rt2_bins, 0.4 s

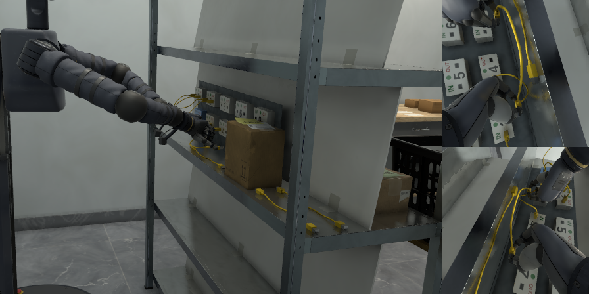R 675 -73 49, 79 -22 -58, 27 96 0, 2, tips 15 35 124, 16 59 125, 7 45 62, -10 43 56, -22 42 51. L 668 154 45, 56 60 -57, -73 68 0, 3, tips 15 -34 124, 16 -59 126, 6 -44 65, -9 -41 58, -21 -40 53. Base. Camera 204 -1855 453, 26 94 -21, 97 -26 5

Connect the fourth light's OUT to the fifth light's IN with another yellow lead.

0 128 128 128 128 128 128 255 128 128 128 128 128 128 128 128 128 128 128 128 128 128 128 126 128 130 128 128 124 255 128 129 129 127 126 129 128 127 127 128 126 126 128 127 127 128 128 128
